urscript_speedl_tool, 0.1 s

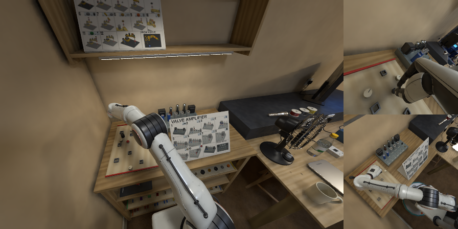R -253 664 670, 0 100 0, 77 0 64, 0, tips 21 54 177, 23 79 178, 9 63 93, -14 59 82, -31 58 75. Base. Camera 1545, 0 61 79, 100 0 0

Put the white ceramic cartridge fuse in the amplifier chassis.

speedl(in_tool([-0.026, 0.042, -0.100, 0.00, 0.00, 0.00]), a=5)
rq_move(255)
set_thumb([0.000, 0.000, 0.000])
set_index([0.000, 0.000, 0.000])
set_middle([0.000, 0.000, 0.000])
set_ring([0.000, 0.015, -0.005])
set_little([0.000, 0.000, 0.000])
set_base([0.000, 0.000, 0.00])
